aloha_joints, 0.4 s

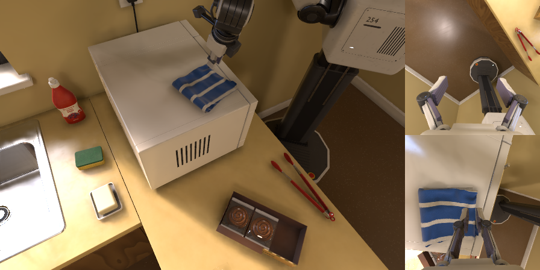R joints 159 35 92 -47 -85 120, 449 -524 347, -29 -20 -94, -87 46 17, 16. L joints 155 0 86 0 -69 0, 564 247 400, 0 0 -100, 0 -100 0, 96. Torso joints 774. Camera 1034 -419 844, -54 -12 -84, -27 96 4
[2.705, 0.001, 1.500, 0.000, -1.204, 0.000, 1.00, 2.773, 0.618, 1.599, -0.821, -1.480, 2.098, 0.16, 0.774]

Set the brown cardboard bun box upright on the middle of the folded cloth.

[2.703, 0.002, 1.498, -0.001, -1.204, 0.000, 1.00, 2.744, 0.590, 1.553, -0.756, -1.487, 2.055, 0.19, 0.774]
